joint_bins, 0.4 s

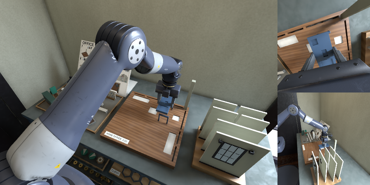R joints 19 64 53 0 63 -17, 630 -191 117, 0 0 -100, -3 -100 0, 60. Torso joints 537. Base. Camera 61 -262 660, 71 28 -65, 37 -93 1

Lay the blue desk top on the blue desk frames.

132 132 124 128 128 124 125 128 128 128 128
